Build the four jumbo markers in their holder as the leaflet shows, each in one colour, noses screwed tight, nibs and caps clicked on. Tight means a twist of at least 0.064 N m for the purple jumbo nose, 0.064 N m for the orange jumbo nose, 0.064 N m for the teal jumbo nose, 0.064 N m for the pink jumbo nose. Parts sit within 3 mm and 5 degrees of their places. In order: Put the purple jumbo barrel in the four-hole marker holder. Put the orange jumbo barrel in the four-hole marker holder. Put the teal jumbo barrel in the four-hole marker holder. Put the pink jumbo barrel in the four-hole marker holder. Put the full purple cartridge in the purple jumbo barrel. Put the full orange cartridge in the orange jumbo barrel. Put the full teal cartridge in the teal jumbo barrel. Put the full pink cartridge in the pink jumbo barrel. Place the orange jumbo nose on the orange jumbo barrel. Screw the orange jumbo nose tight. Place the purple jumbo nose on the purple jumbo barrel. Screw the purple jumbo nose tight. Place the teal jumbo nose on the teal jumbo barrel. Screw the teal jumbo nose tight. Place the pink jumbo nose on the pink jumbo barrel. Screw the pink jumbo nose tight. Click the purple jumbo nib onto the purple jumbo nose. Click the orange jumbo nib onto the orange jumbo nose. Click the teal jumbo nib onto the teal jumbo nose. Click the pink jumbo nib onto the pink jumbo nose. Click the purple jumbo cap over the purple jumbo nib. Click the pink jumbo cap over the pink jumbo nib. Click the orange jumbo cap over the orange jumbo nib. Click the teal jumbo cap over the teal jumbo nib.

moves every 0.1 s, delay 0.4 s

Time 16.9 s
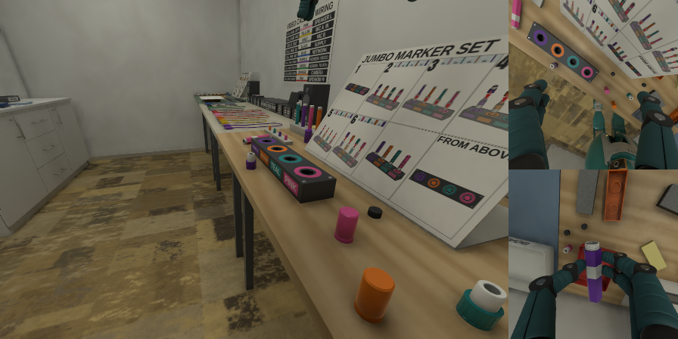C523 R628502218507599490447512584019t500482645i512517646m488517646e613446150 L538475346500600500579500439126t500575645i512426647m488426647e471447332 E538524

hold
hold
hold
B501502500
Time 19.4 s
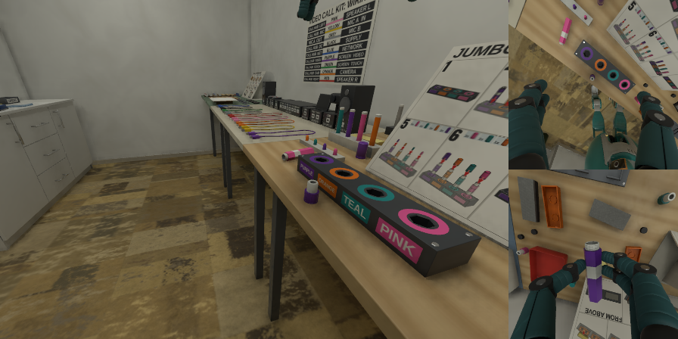C523 R627501219505599490447512584019t500482645i512517646m488517646e616447150 L538475346500600500579500439126t500575645i512426647m488426647e472447330 E538524

B511539501
B511539501
B511538501
B511537502
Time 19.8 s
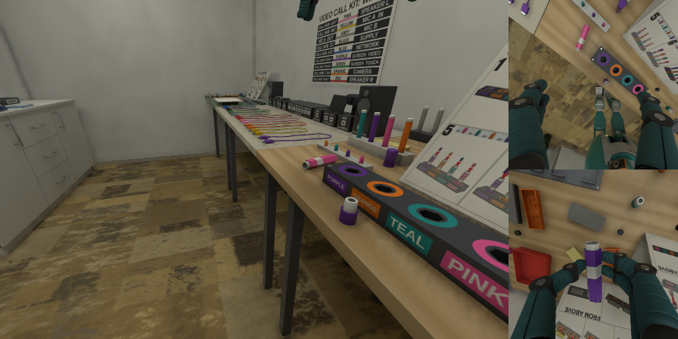C523 R627501219505599490447512584019t500482645i512517646m488517646e616447150 L538475346500600500579500439126t500575645i512426647m488426647e472447330 E538524

B511535502
B510534501
B510533501
B509531501
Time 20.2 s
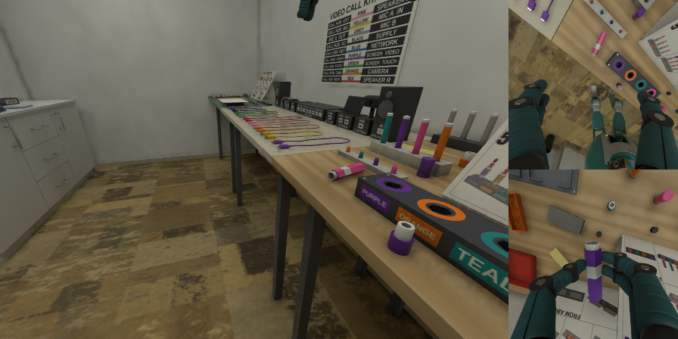C523 R627501219505599490447512584019t500482645i512517646m488517646e616447150 L538475346500600500579500439126t500575645i512426647m488426647e472447330 E538524

B508529501
B508527501
B508525501
B507522501
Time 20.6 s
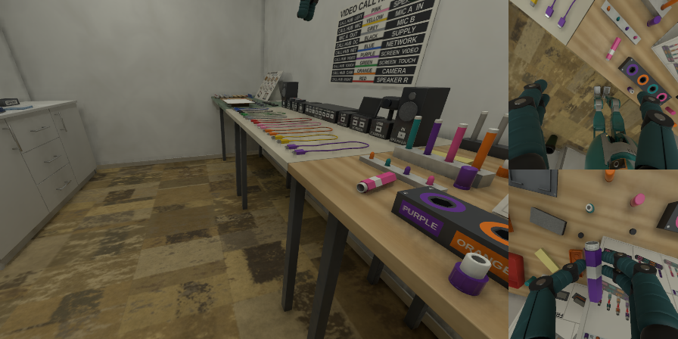C523 R627501219505599490447512584019t500482645i512517646m488517646e615447150 L538475346500600500579500439126t500575645i512426647m488426647e472447330 E538524

B506520501
B505518501
B504515500
B503512500
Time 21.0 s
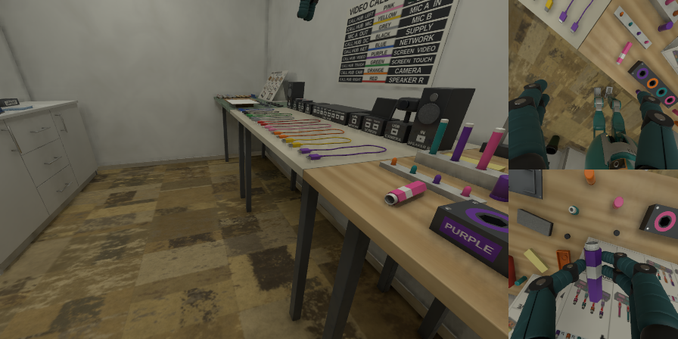C523 R627501219505599490447512584019t500482645i512517646m488517646e615447150 L538475346500600500579500439126t500575645i512426647m488426647e471447331 E538524

B503509500
B502506500
B501503500
Rt500508497i500495499
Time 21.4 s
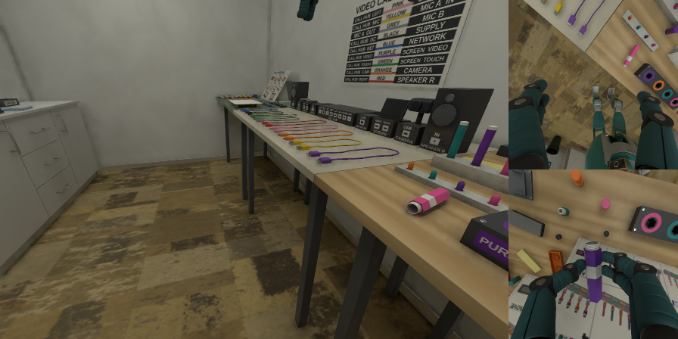C523 R627501219506599489447512584019t500482645i512517646m488517646e615447151 L538475346500600500579500439126t500575645i512426647m488426647e471447331 E538524

hold
hold
hold
hold
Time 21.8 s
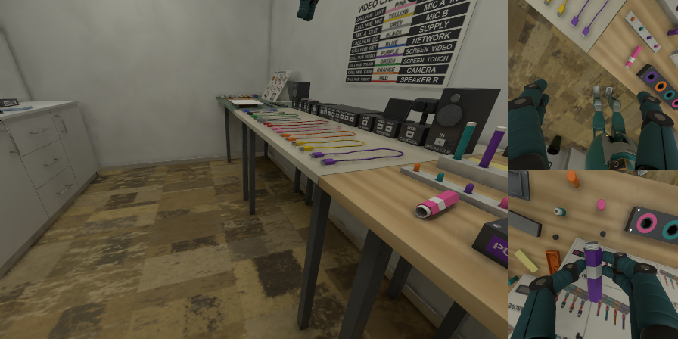C523 R627501219505599489447512584019t500482645i512517646m488517646e614447151 L538475346500600500579500439126t500575645i512426647m488426647e471447332 E538524

E493499
E471497
E438493
E407490
E389488
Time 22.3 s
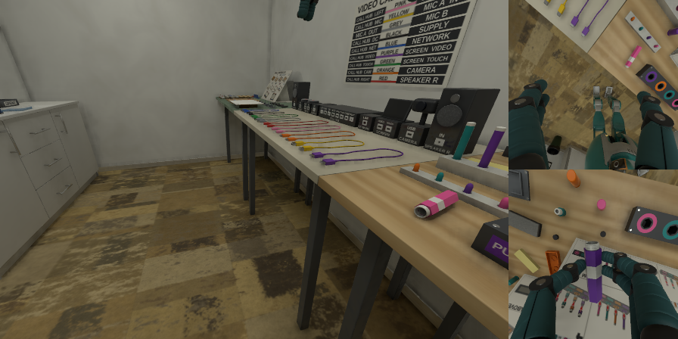C523 R627501220505599490447512584019t500482645i512518646m488517646e614447152 L537475346500600500579500439126t500575645i512426647m488426647e470447332 E538524

E390488
E410490
E443494
hold
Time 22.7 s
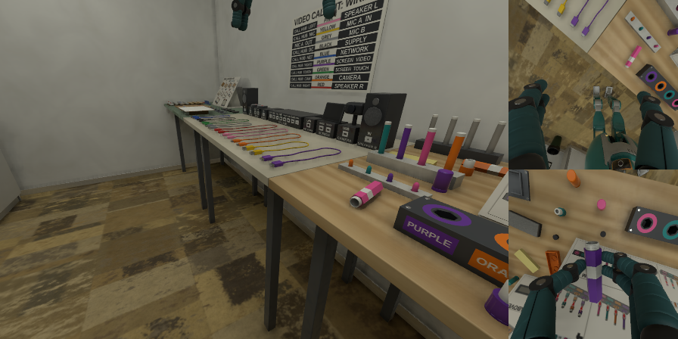C522 R625502254508599491426512566019t500482645i512518646m488517646e631448185 L504476351500600500593500463126t500575645i512426647m488426647e443447319 E522522

hold
hold
hold
hold
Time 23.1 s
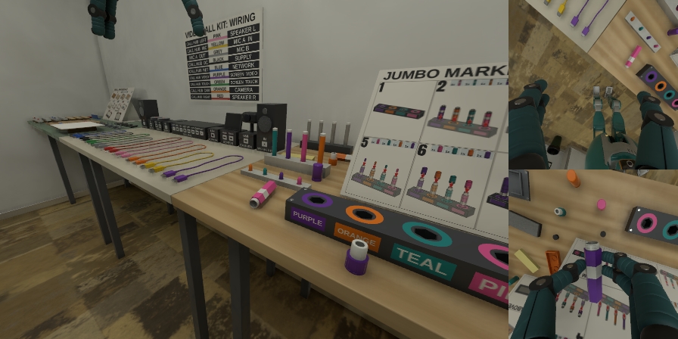C519 R607503296511599495407512535019t500482645i512518646m488517646e637449234 L460477343500600500600500499126t500575645i512426647m488426647e414448292 E501520

hold
R494501502501496498500
R489502504502491496500
R484502505503487494500
R481502506503485493500
R481503506503484492500
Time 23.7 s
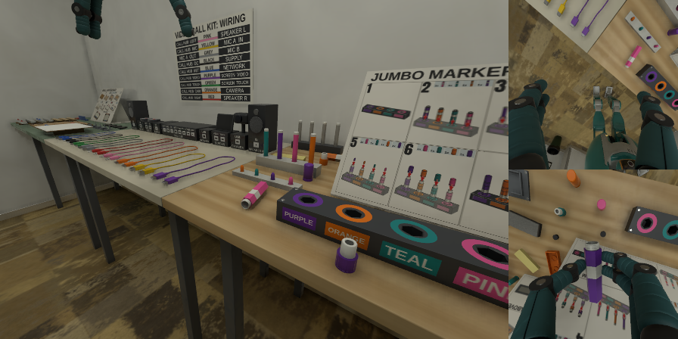C519 R606503298511599495406512533019t500482645i512518646m488517646e637449237 L457477342500600500600500501126t500575645i512426647m488426647e413448290 E500520

R482504506502483492500
R482503507502484492500
R480502507502484491500
R480503507501484491500
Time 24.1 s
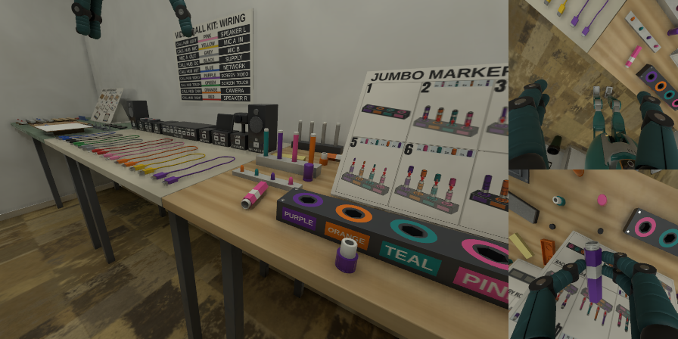C519 R599504301519598502403519517019t500482645i512518646m488517646e636452243 L457477342500600500600500501126t500575645i512426647m488426647e413448290 E500520

R481503507500484491500e488506525
R482503508500485490500e486497524
R481503508500485489500e483492525
R481504507500485489500e482492524
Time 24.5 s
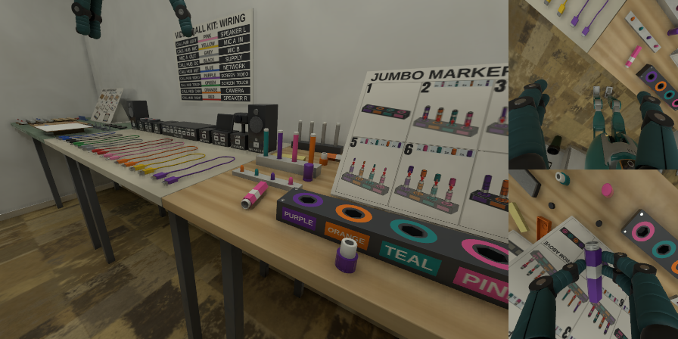C519 R591505304530595511405531493019t500482645i512518646m488517646e633456253 L457477342500600500600500501126t500575645i512426647m488426647e413448290 E500520

R481503507499485489500e482492523
R481503507498485489500e477490524
R481503508498486489500e476488523
R481503508498486489500e473486522
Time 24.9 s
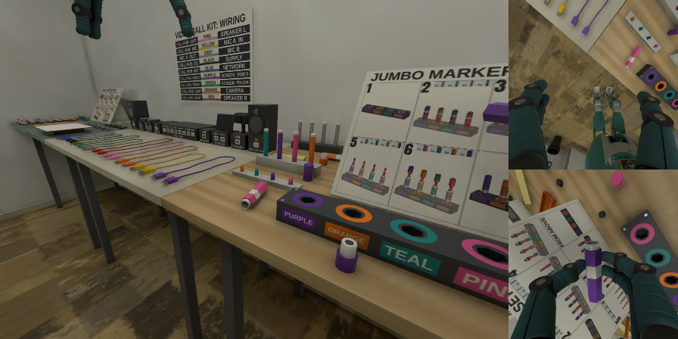C519 R583506307541589520415545472019t500482645i512518646m488517646e627456264 L457477342500600500600500501126t500575645i512426647m488426647e413448290 E500520

R481502508498487488500e472483521
R481502508498487488500e469483520
R481504507497487487500e467482519
R481504507496488487500e463483518
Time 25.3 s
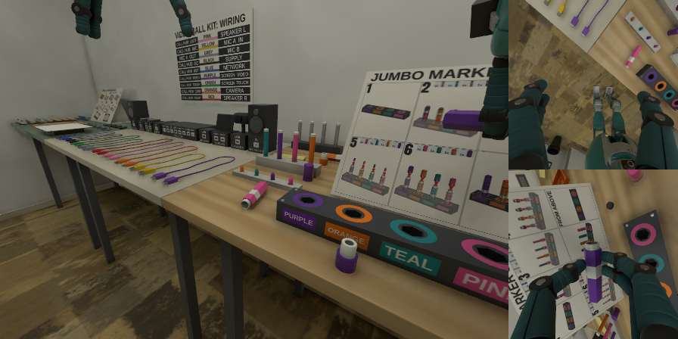C519 R575507311550582528433557453019t500482645i512518646m488517646e617452274 L457477342500600500600500501126t500575645i512426647m488426647e413448290 E500520

R480504507496488487500e461482516
R480505507496488487500e457482514
R481505507496489486500e455483512
R481504508496490486500e452483509
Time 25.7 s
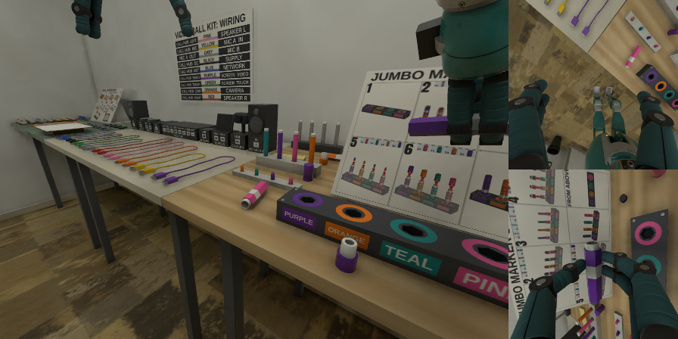C519 R567509314559572536456566440019t500482645i512518646m488517646e603444283 L457477342500600500600500501126t500575645i512426647m488426647e413448290 E500520

R481504507495490486500e451485506
R480504507494490485500e449489504
R480504507495490485500e449490501
R481503507495491485500e456498500
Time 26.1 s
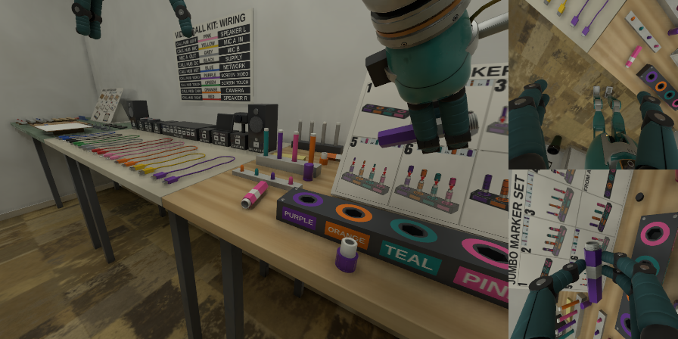C519 R559510318566562543482569430019t500482645i512518646m488517646e585437290 L457477342500600500600500501126t500575645i512426647m488426647e413448290 E500520

R482503507494492485500e464507502
R483504506494493485500
R483504506494493485500
R482504506494493484500e461509496
